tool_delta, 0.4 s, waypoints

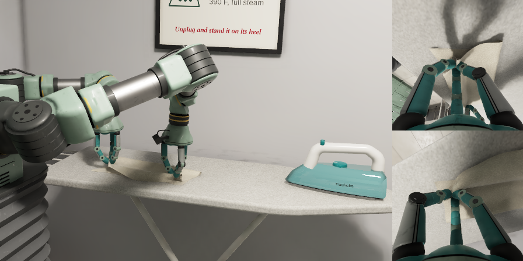R -54 432 1278, -7 100 1, -37 -4 93, 8, tips 0 -22 143, 5 -7 147, -5 -4 147. L -261 427 1371, 7 100 -1, 13 0 99, 0, tips 0 4 148, 11 -6 148, -3 -5 149. Camera 1341, 1 23 97, 100 -3 0

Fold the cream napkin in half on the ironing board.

R492510512500500500513t500501499i479498488m520495488 L495512515500500500509t500484490i482510489m520514485
